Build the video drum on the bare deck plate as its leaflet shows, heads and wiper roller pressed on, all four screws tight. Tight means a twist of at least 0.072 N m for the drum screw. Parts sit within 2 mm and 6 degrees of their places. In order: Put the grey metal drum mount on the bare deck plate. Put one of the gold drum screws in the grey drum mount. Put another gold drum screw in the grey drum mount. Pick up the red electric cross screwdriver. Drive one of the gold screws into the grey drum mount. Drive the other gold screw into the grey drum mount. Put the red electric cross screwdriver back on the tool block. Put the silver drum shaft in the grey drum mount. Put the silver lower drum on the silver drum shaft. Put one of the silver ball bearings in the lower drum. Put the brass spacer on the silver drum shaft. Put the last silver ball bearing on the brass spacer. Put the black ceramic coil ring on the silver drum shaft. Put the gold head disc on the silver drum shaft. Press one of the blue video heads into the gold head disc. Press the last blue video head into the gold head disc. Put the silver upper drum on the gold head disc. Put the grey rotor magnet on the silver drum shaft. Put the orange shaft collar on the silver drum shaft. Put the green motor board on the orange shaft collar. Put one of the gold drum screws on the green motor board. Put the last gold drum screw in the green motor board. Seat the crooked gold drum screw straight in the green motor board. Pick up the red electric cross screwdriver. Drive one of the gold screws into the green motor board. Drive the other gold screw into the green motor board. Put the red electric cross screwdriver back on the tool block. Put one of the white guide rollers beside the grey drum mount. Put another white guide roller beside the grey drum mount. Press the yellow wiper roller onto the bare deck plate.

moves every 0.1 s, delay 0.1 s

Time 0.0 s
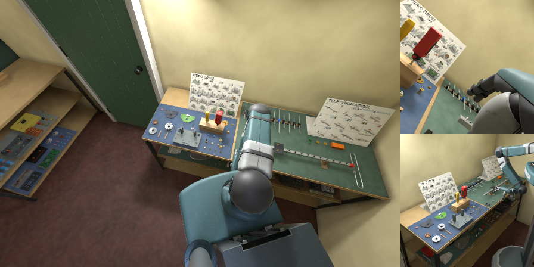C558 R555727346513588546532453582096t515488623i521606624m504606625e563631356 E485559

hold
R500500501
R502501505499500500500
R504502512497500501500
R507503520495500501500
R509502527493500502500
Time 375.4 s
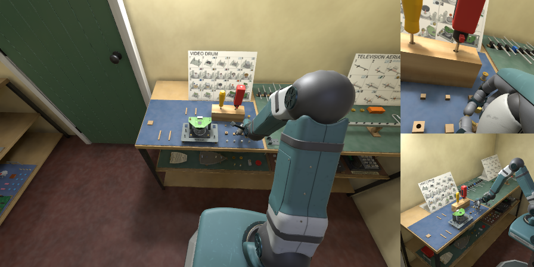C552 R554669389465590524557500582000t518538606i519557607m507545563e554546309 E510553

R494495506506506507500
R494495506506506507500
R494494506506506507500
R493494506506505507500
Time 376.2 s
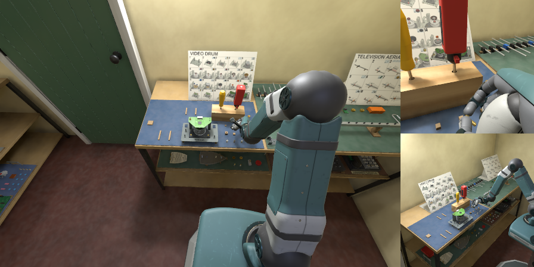C552 R548664395453575546570500572000t518538606i519557607m507545563e552547311 E510553

R492493500507503507500
R491493500507502506500
R491494500507502506500
R491494499507502507500
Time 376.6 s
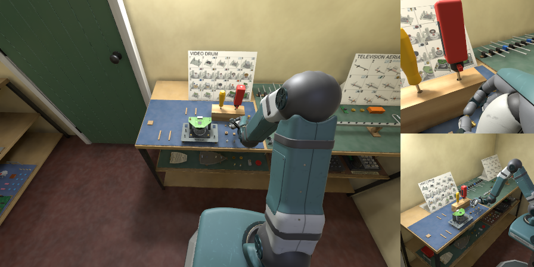C552 R544660396448565555573499569000t518538606i519556607m507545563e551547312 E510553

R491493500507502507500
R492493500507501506500
R492494500507501506500
R491494500507501507500
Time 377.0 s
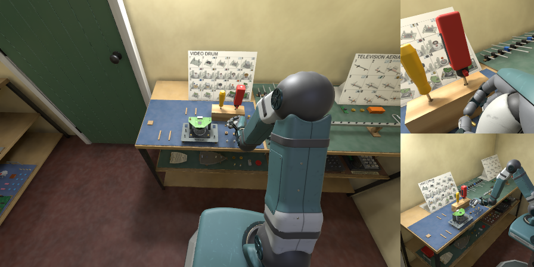C552 R541657396444554563574499567000t518538606i519556607m507545563e549549313 E510553

R490494500507501507500
R490495499507500506500
R489496498507500506500
R489495498507499506500
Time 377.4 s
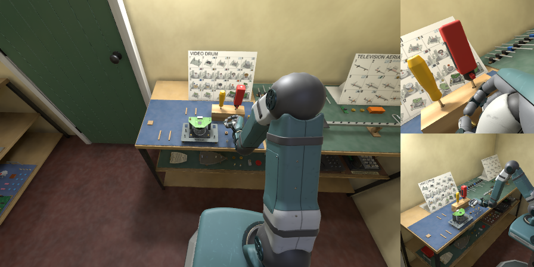C552 R536654396440542568575500566000t518538606i519556607m507545563e548551316 E510553

R489495499507499506500
R489496499507499507500
R489496498507499507500
R489496498507499506500
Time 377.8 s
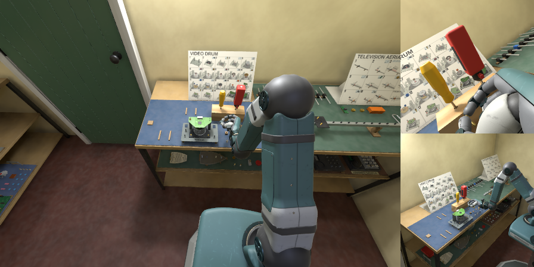C552 R532652396436529571574500567000t518538606i519556607m507545563e545554319 E510553

R487496498506498506500
R484498499506497506500
R480499499506497506500
R477500500505496506500
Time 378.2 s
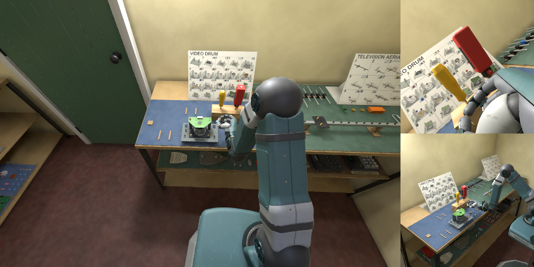C552 R525650395432517571572500569000t518538606i519556607m507545563e542558322 E510553

R476500500505495505500
R480501500504496503500
R486502500502497502500
R493504499
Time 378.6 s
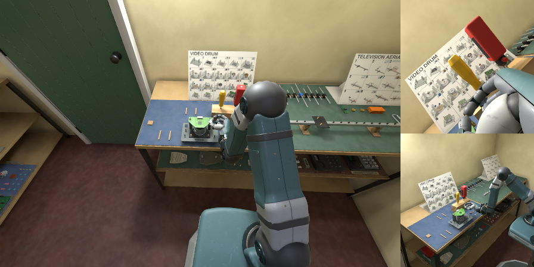C552 R516650395427508568568500573000t518538606i519556607m507545563e537562325 E510553

R497504499501499501500
hold
hold
R500500500
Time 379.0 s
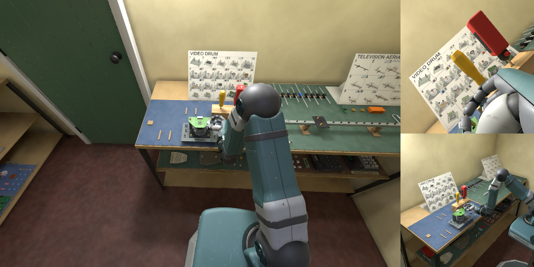C552 R515651395426506567567500574000t518538606i519556607m507545563e537563326 E510553

hold
R500500501500500501500
R500500502502500502500
R499501504504500504500
R498502506505500506500
